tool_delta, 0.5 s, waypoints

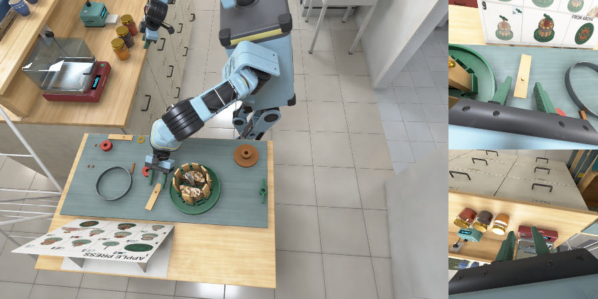R -410 809 991, -53 84 12, 20 26 -95, 34. L -330 1001 351, -24 66 -71, -94 1 33, 46. Base. Camera 1051, -4 89 45, 100 4 0

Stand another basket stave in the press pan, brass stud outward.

R500500500 L489500525499500500459 B500500500
